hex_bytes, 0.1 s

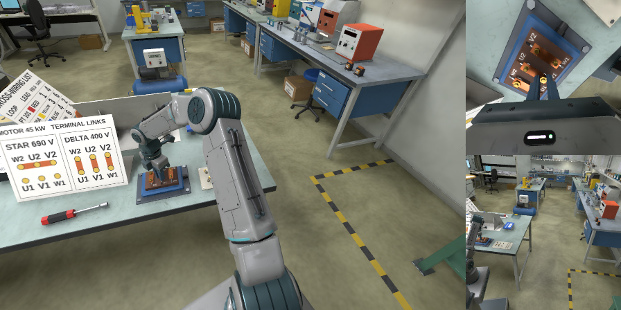R -295 651 577, 0 100 0, 81 1 -59, 12. Base. Camera 722, 0 68 73, 100 0 0

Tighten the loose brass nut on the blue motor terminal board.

800800800805802ACFEF3800800800
